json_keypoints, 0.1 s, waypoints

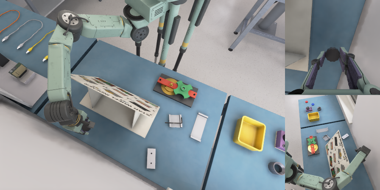R 755 257 70, 0 0 -100, 82 57 0, 42. Base. Camera 640 535 776, -27 -30 -92, -77 64 2
{"arm": {"points": [754.7, 256.9, 189.9, 729.9, 239.6, 69.8, 780.4, 274.8, 70.0]}, "base": [0.0, 0.0, 0.000]}

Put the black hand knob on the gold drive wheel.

{"arm": {"points": [754.3, 255.8, 263.7, 733.5, 241.6, 143.5, 776.7, 271.5, 143.9]}, "base": [0.5, -0.4, 0.000]}
